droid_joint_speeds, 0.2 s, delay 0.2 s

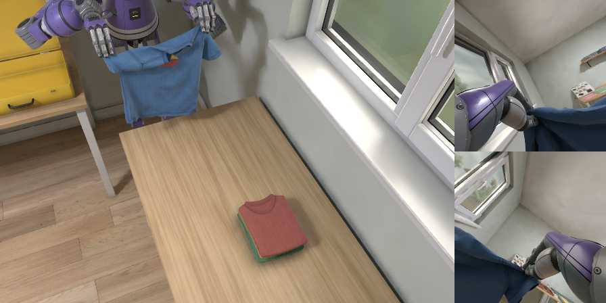R joints 91 53 -47 123 19 -70 58, 602 -198 1250, 75 0 -66, 66 0 75, 0, tips 13 45 124, 22 50 126, 3 52 127, -13 47 121. L joints 77 20 -24 121 1 -85 39, 604 135 1262, 76 -5 -65, -65 -13 -75, 0, tips 16 -38 125, 21 -52 126, 7 -50 125, -12 -47 122. Torso joints 455. Base. Camera 1691 -274 2013, -57 27 -77, 40 92 3

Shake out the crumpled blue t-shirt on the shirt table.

[0.30, -0.09, 0.10, -0.09, 0.30, -0.19, -0.21, 1.00, 0.000, 0.000, 0.000, 0.000, 0.000, 0.000, 0.000, 0.000, 0.000, 0.000, 0.000, 0.000, 0.41, -0.11, 0.05, -0.18, 0.12, -0.24, -0.12, 1.00, 0.000, 0.000, 0.000, 0.000, 0.000, 0.000, 0.000, 0.000, 0.000, 0.000, 0.000, 0.000, 0.000, 0.000, 0.000, 0.00]
